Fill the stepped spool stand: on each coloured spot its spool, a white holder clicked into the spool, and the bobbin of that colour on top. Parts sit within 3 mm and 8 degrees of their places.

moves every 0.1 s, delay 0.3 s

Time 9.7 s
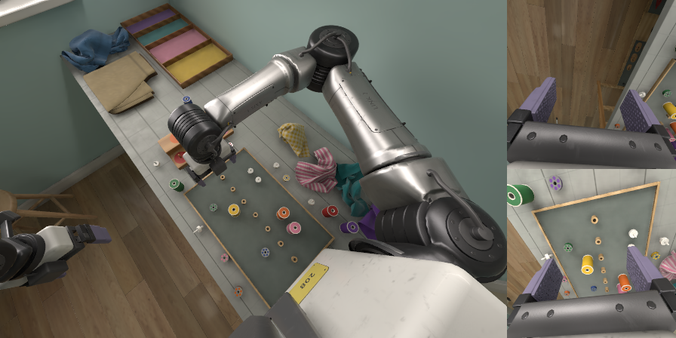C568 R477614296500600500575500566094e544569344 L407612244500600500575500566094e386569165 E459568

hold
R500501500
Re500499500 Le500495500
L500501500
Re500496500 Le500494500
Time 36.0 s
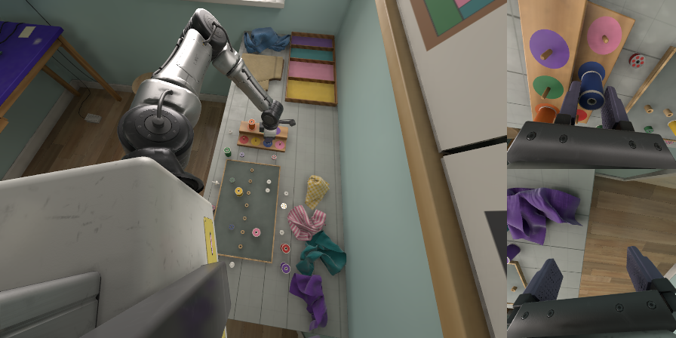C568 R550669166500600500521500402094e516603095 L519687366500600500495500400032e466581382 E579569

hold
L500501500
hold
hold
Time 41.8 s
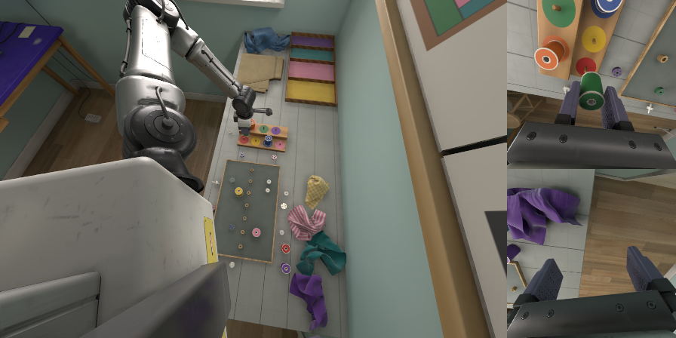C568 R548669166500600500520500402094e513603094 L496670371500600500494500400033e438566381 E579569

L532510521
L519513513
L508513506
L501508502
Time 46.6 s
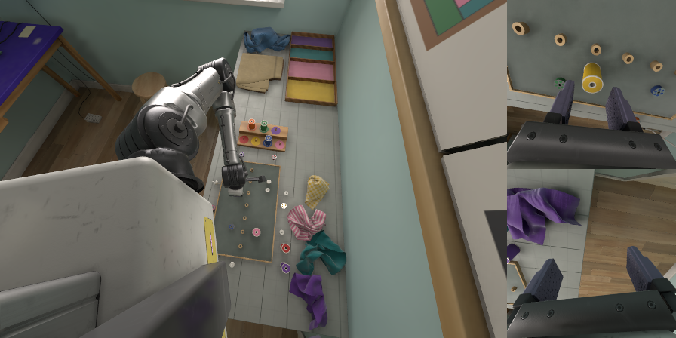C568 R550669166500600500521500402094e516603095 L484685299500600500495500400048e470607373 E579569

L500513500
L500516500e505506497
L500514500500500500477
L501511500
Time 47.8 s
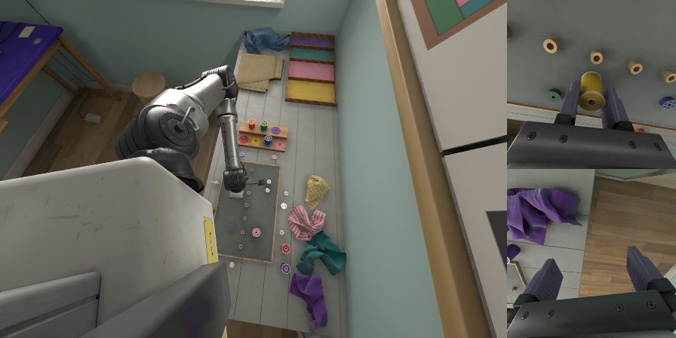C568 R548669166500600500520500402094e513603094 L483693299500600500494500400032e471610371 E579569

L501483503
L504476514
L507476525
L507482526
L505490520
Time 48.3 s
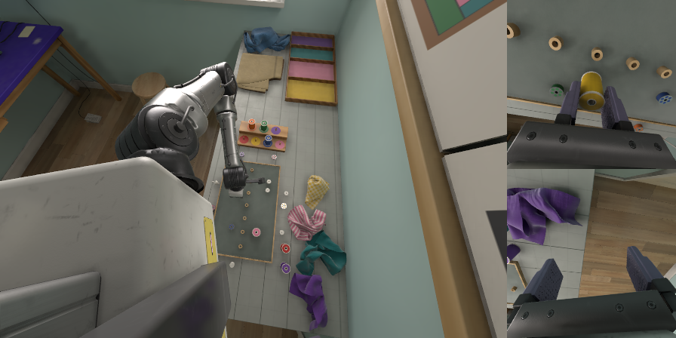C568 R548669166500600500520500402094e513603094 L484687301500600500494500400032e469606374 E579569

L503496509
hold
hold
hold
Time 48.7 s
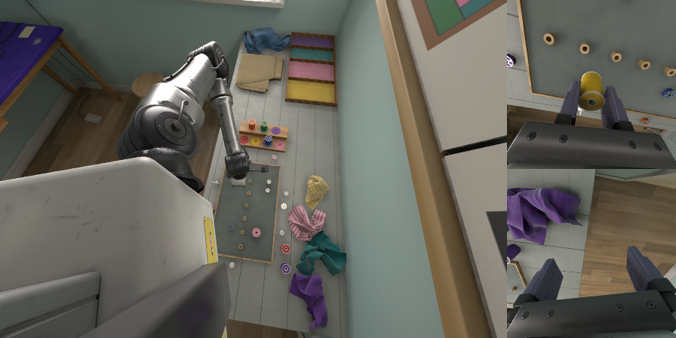C568 R548669166500600500520500402094e513603094 L486681310500600500494500400032e464596378 E579569

L502499508
L505498517
L509497532
L512496543
L514495550
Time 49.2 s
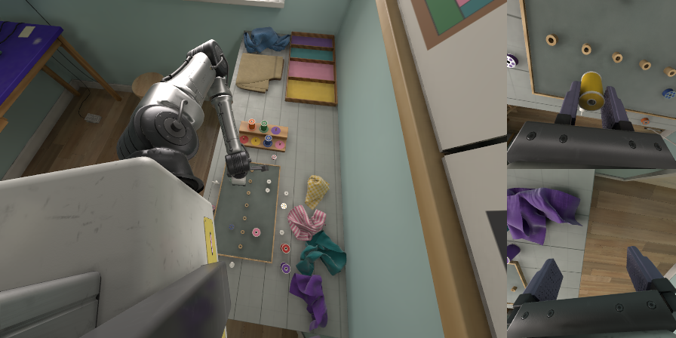C568 R548669166500600500520500402094e513603094 L487681313500600500494500400032e462593379 E579569

L514495552
L515496552
L515496552
L515497552
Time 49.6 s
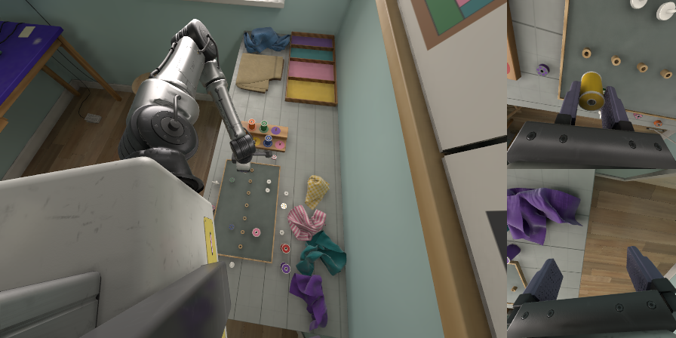C568 R548669166500600500520500402094e513603094 L492679330500600500494500400032e453581382 E579569

L514499552
L514502549
L512505543
L508507529
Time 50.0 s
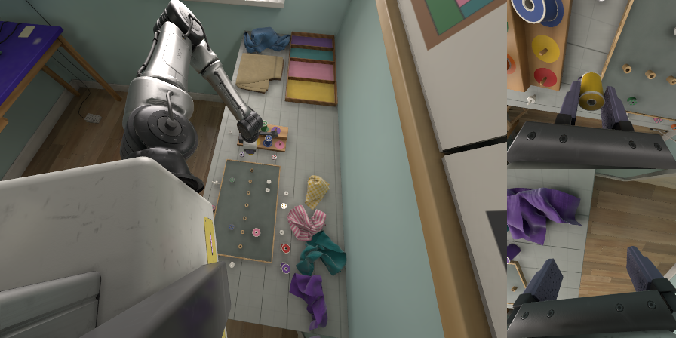C568 R548669166500600500520500402094e513603094 L498678352500600500494499400032e448574382 E579569

L505508516
L502506506
hold
hold
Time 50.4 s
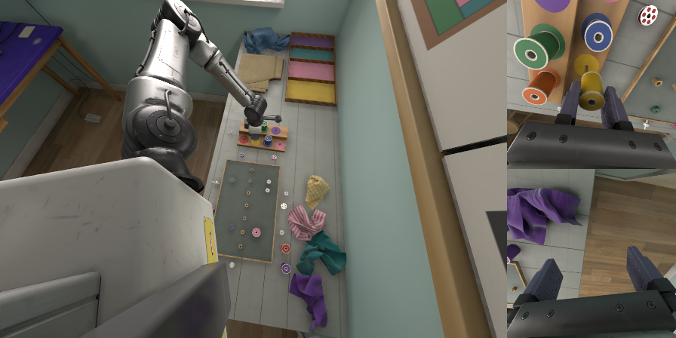C568 R548669166500600500520500402094e513603094 L502680367500600500494500400032e449575382 E579569

hold
L500504500
L500509500
L500511500
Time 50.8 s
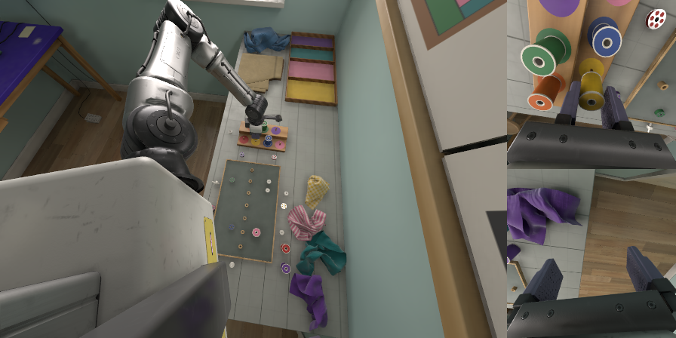C568 R548669166500600500520500402094e513603094 L503681368500600500494500400032e449575383 E579569

L500511500
L500512500
L499513500500500500516
L500511500e508504500
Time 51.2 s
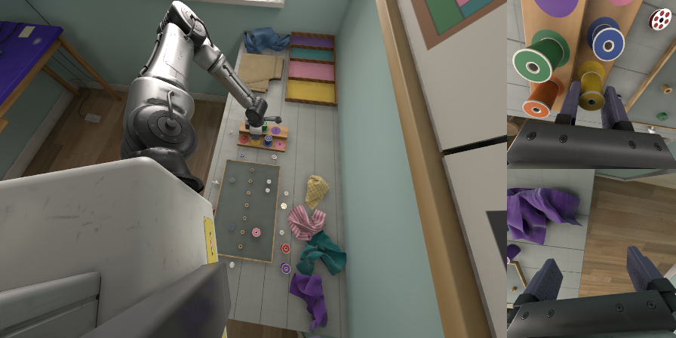C568 R548669166500600500520500402094e513603094 L503685368500600500494500400032e451577382 E579569

L500507500e507502500
L500504500
hold
L500500500
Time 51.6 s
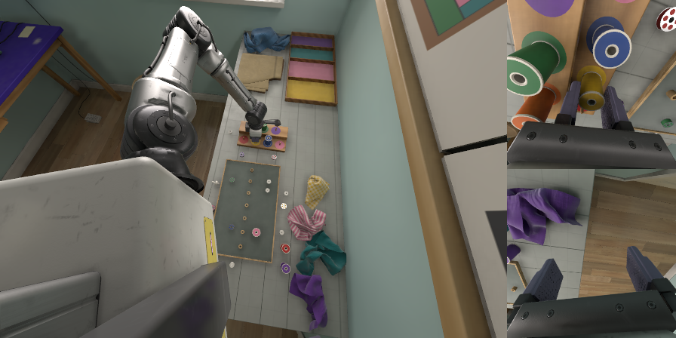C568 R548669166500600500520500402094e513603094 L503690369500600500494500400033e454579382 E579569

hold
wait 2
L500491500
L500481499
L500474496
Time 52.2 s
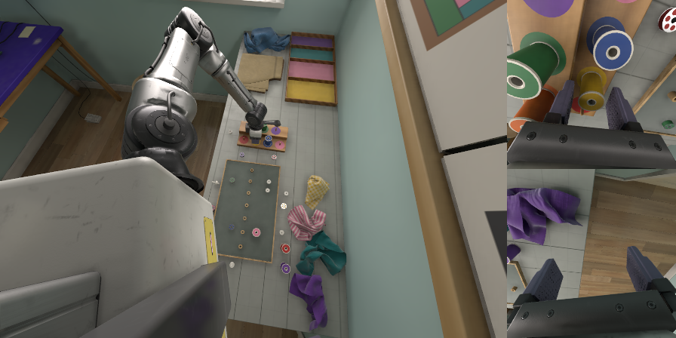C568 R548669166500600500520500402094e513603094 L503690368500600500494500400048e454580382 E579569

L500472489
L500479472
L500488455
L500495444
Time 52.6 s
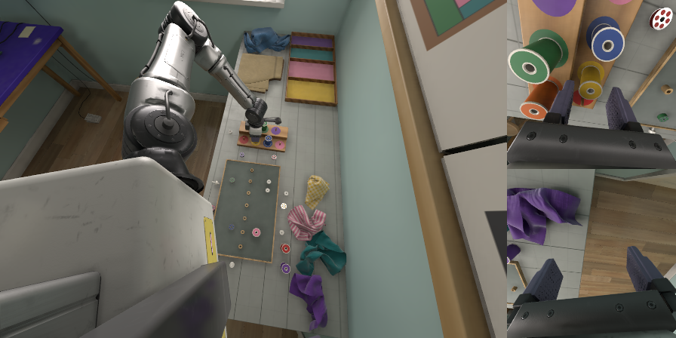C568 R548669166500600500520500402094e513603094 L503681366500600500494500400048e449575383 E579569

L501497441
L500498441
L500499441
L500499441e534525495
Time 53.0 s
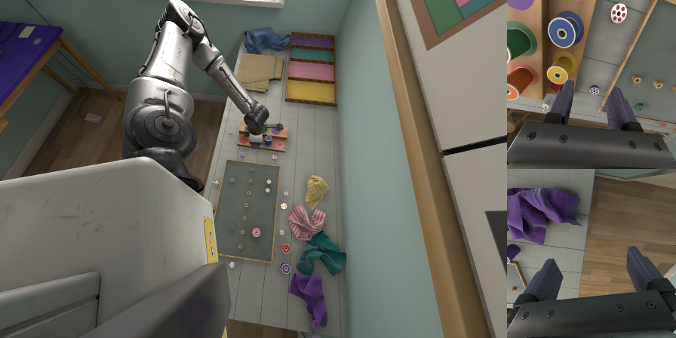C568 R548669166500600500520500402094e513603094 L503677348500600500494500400048e453578383 E579569

L500500442
L501500442
L500501441
L500502441
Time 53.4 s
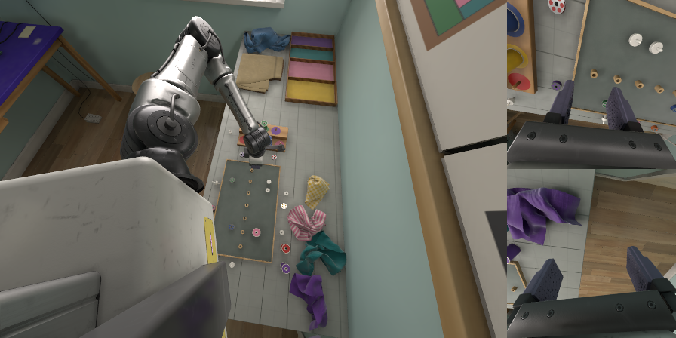C568 R548669166500600500520500402094e513603094 L503676320500600500494500400048e466589380 E579569

L500502442e543542471
L499503441e544542465
L500504441e541542459
L500505441e536542454
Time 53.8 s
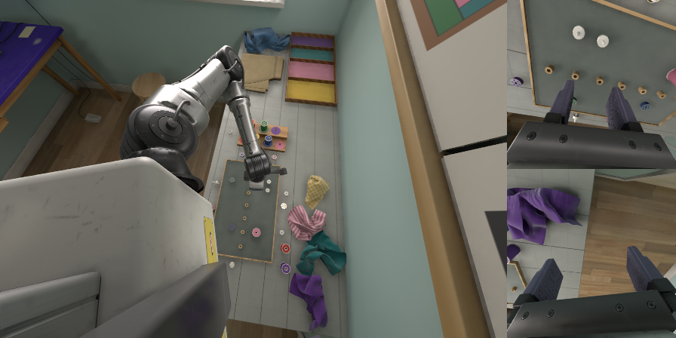C568 R548669166500600500520500402094e513603094 L503677299500600500494500400048e483606371 E579569

L500506443e531539451
L500510446e526535450
L500512451
L500512466
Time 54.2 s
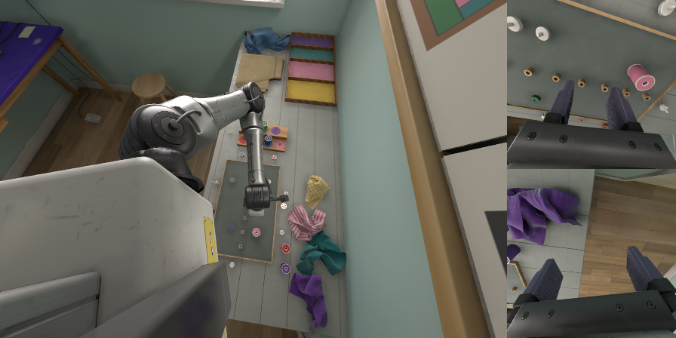C568 R548669166500600500520500402094e513603094 L502679274500600500494500400048e499624352 E579569

L499511481
L500507494
hold
hold
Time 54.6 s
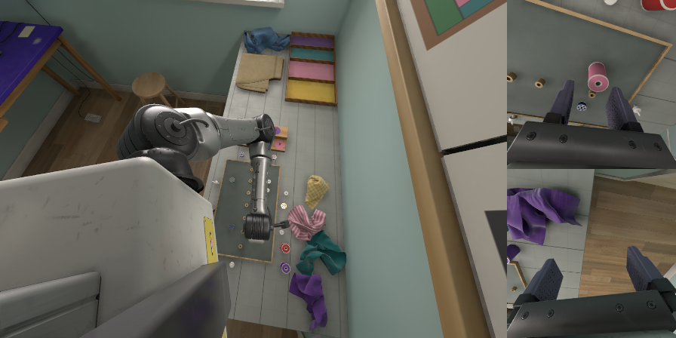C568 R548669165500600500520500402094e513603094 L502684256500600500494500400048e504633337 E579569

hold
L500506501
L500513501
L500516501
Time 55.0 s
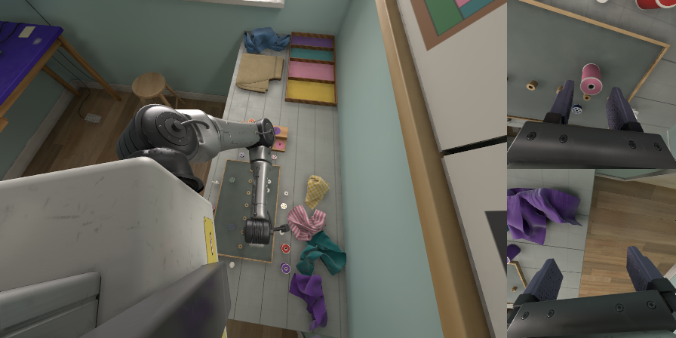C568 R548669166500600500520500402094e513603094 L502685255500600500494500400048e504633337 E579569

L500514500500500500477
L500511500
L500508500
L500504500
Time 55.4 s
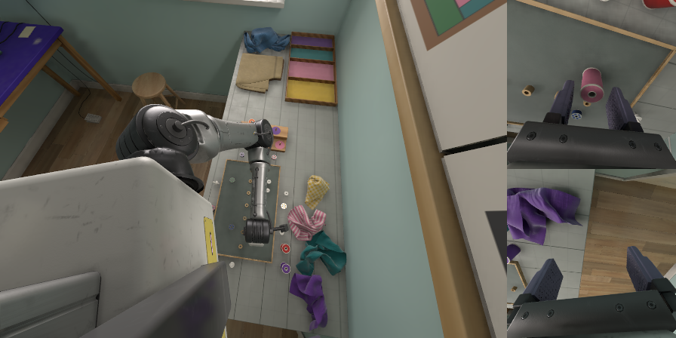C568 R548669166500600500520500402094e513603094 L503691255500600500494500400048e502635337 E579569

hold
hold
L500500500
hold
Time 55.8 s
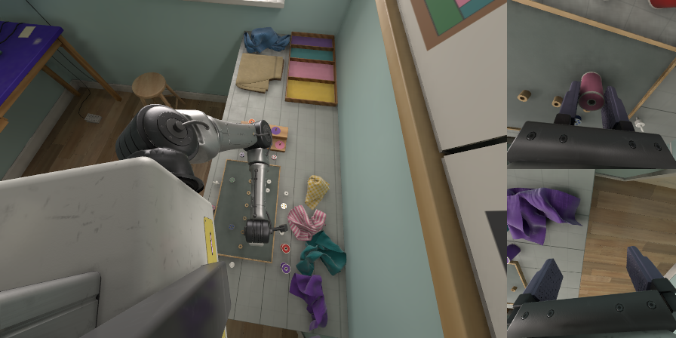C568 R548669166500600500520500402094e513603094 L503693255500600500494500400032e502635336 E579569

L500500500500500500490
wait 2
L500491500e505496501
L501483503
L505478516
L508479528
L508485528
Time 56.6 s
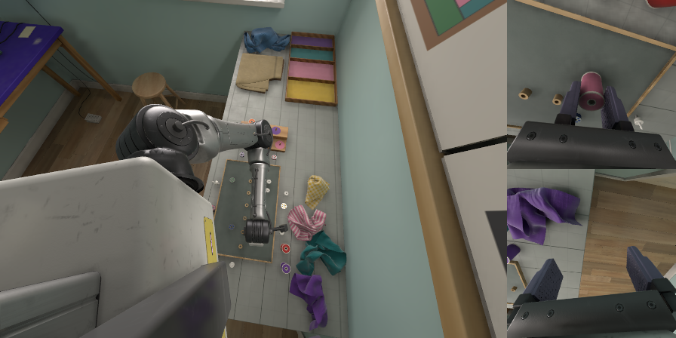C568 R548669166500600500520500402094e513603094 L503689256500600500494500400032e503634337 E579569

L506492520
L503497510
hold
hold
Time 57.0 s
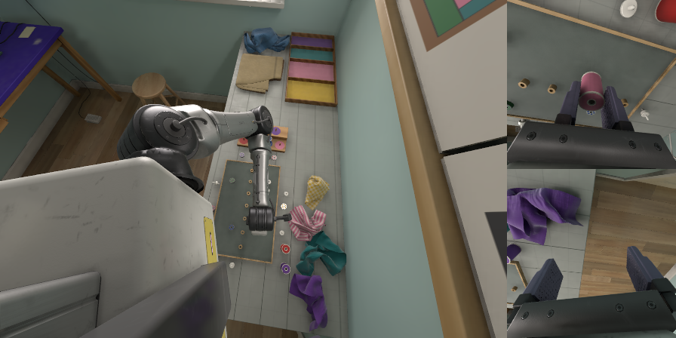C568 R548669166500600500520500402094e513603094 L506683266500600500494500400032e501627347 E579569

hold
L503499507
L505497518e497487515
L510496533e491476528
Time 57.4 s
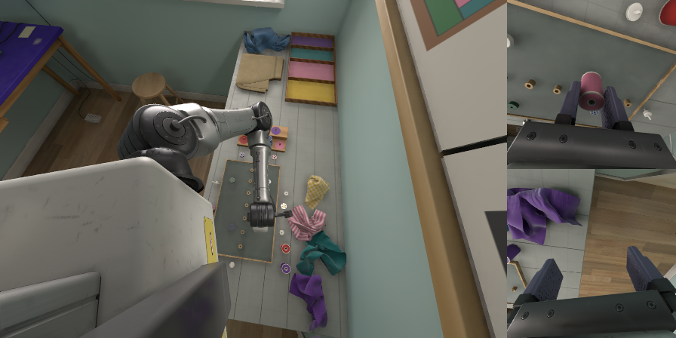C568 R548669166500600500520500402094e513603094 L506683267500600500494500400032e501626348 E579569

L513496545e483469535
L515495552e477464538
L516496554e475464536
L516496554e474465531
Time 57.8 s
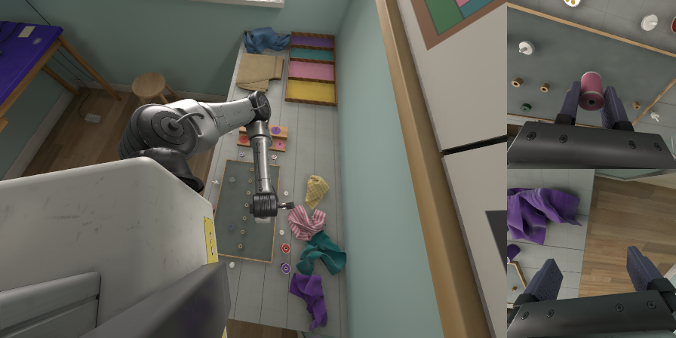C568 R548669166500600500520500402094e513603094 L510681279500600500494500400032e497617358 E579569

L516496554e474466527
L516496554e474469522
L516497554e475472518
L515498554e477474515
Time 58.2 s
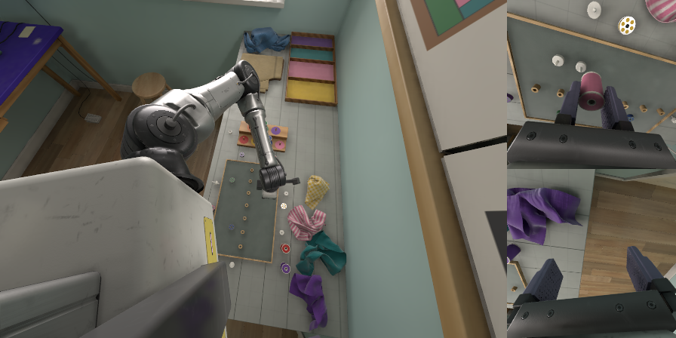C568 R548669166500600500520500402094e513603094 L516679302500600500494500400032e486602372 E579569

L516498555501500499500e480476512
L516498555
L516499554
L516500554
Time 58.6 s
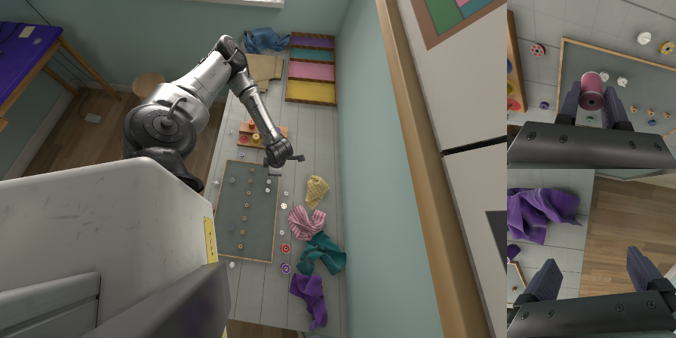C568 R548669166500600500520500402094e513603094 L523678325500600500494500400032e477591378 E579569

L515501553
L515502551
L514504546
L510506532
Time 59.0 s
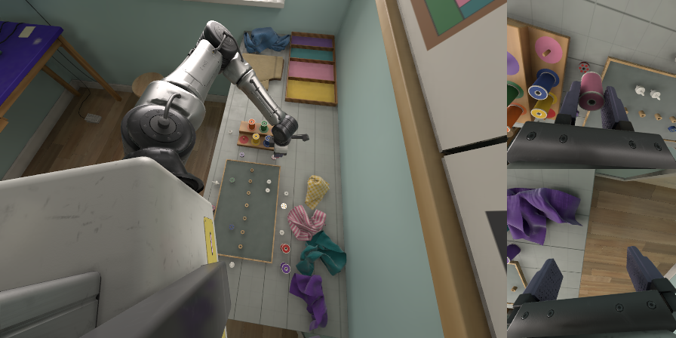C568 R548669166500600500520500402094e513603094 L530678348500600500494500400032e471585381 E579569

L505508519
L502506507
L501502502
hold
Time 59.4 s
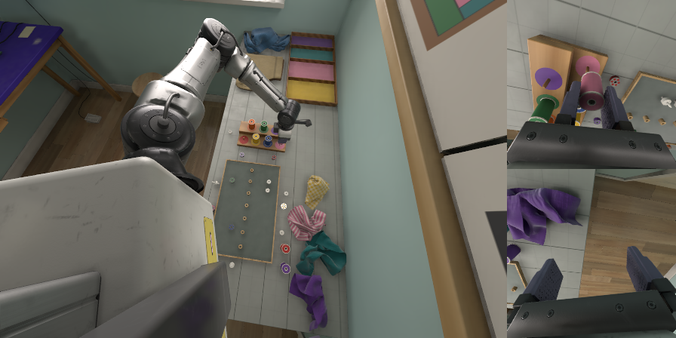C568 R548669166500600500520500402094e513603094 L534681363500600500494500400032e471585381 E579569

hold
L500505500
L500509500
L499511500
L499511500
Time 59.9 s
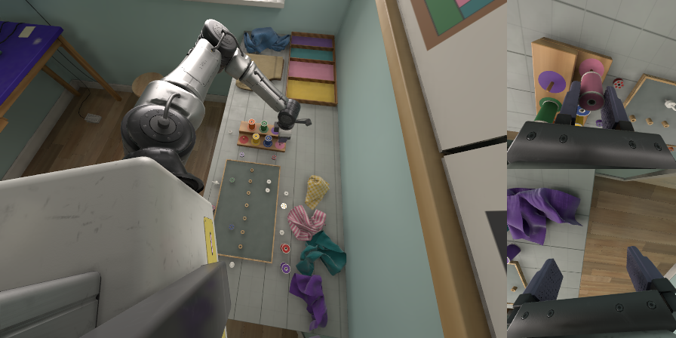C568 R548669166500600500520500402094e513603094 L534681363500600501494501400032e472586380 E579569

L499513500
L500513500499500500516
L501511500
L500508501e505500499
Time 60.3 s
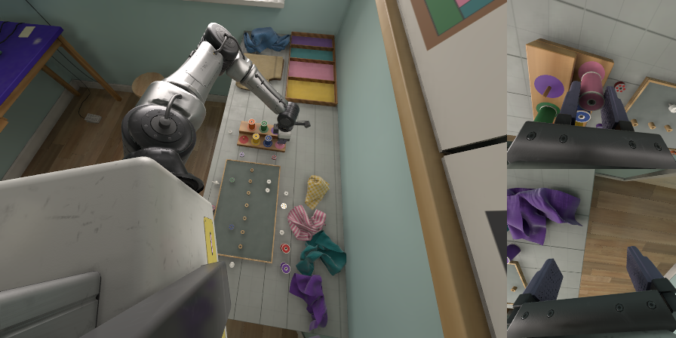C568 R548669166500600500520500402094e513603094 L534687363500600501494501400032e473588380 E579569

Le505500499
hold
hold
hold
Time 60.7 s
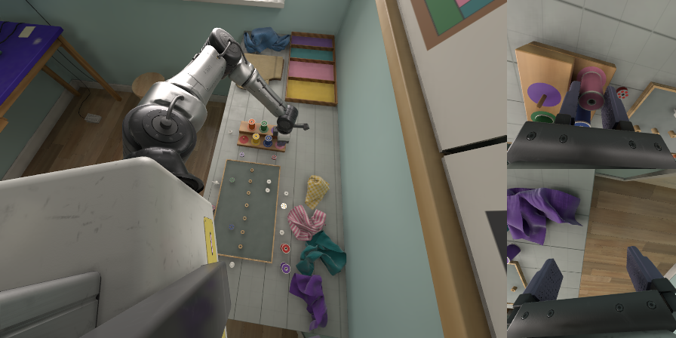C568 R548669166500600500520500402094e513603094 L534690363500600500494500400046e475589379 E579569

hold
L500500500
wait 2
L500491500
L500482499
L500474496
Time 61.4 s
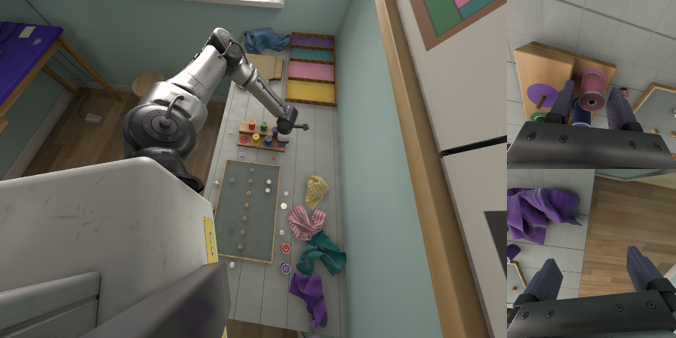C568 R550670166500600500521500402094e516603095 L535690364500600500494500400048e476590379 E579569

L500473490
L500479472
L500488455
L499495444
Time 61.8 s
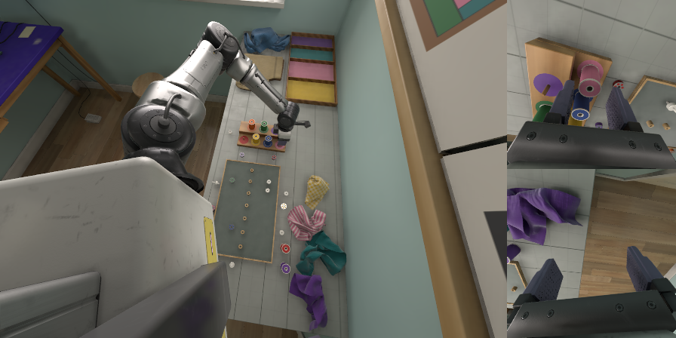C568 R550670166500600500521500402094e516603095 L535681362500600500495500400048e472586380 E579569

L499498442e520510494
L499498443e524512492
L500498443e527514490
L499500442
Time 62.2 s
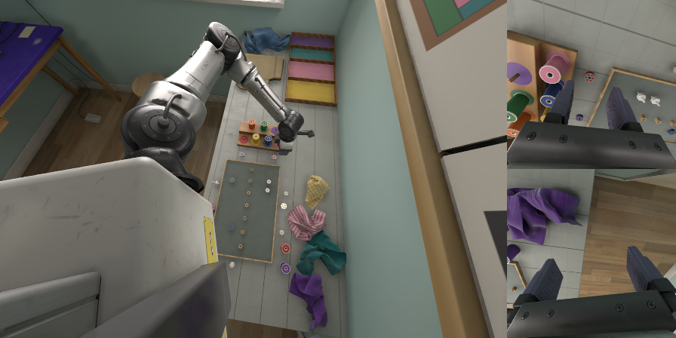C568 R550670166500600500521500402094e516603095 L535677338500600500495500400048e477588379 E579569

L499500442
L499501442
L499501442
L499501442
